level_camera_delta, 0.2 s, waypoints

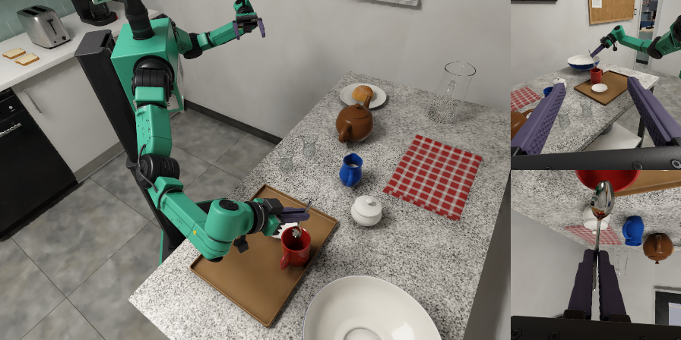R 63 642 453, 73 55 40, -48 0 88, 6. L -57 484 1138, 13 7 -99, -99 -5 -14, 80. Camera 845, -6 72 69, 100 8 0

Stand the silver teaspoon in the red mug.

R498534499500500500494 L500500500500500500500
